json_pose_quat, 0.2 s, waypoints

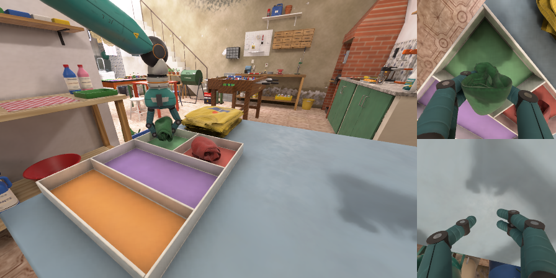R 435 -160 124, -1 0 -100, 35 -94 0, 36, tips 0 -27 145, 12 26 147, -12 26 146. L 519 387 46, 0 0 -100, 66 -75 0, 15, tips 0 17 146, 12 -16 147, -12 -15 147. Base. Head 29 26. Camera 189 44 247, 79 43 -44, 48 -88 0
{"right": {"position": [0.435, -0.160, 0.124], "rotation": [0.002, -0.984, -0.177, 0.002], "gripper": 0.036, "thumb": [0.000, -0.027, 0.145], "index": [0.012, 0.026, 0.147], "middle": [-0.012, 0.026, 0.146]}, "left": {"position": [0.519, 0.387, 0.046], "rotation": [0.001, 0.936, 0.351, -0.001], "gripper": 0.015, "thumb": [0.000, 0.017, 0.146], "index": [0.012, -0.016, 0.147], "middle": [-0.012, -0.015, 0.147]}, "base": [0.000, 0.000, 0.000], "head": [0.498, 0.452]}

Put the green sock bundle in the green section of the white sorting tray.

{"right": {"position": [0.435, -0.160, 0.123], "index": [0.012, 0.026, 0.146], "middle": [-0.012, 0.025, 0.147]}, "left": {"position": [0.518, 0.387, 0.040], "gripper": 0.012, "thumb": [0.000, 0.015, 0.145], "index": [0.012, -0.014, 0.146], "middle": [-0.012, -0.013, 0.146]}}
